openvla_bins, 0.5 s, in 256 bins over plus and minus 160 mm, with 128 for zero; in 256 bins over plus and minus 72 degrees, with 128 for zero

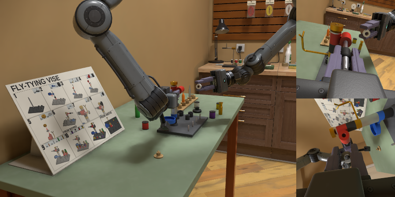R 215 -54 1219, -93 23 -30, 18 97 17, 21. L 98 -18 1121, 43 -23 87, 90 8 -42, 19. Base. Camera 424, -3 -97 -24

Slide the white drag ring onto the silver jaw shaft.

128 128 128 128 128 128 41 133 125 137 128 128 128 0 128 128 128
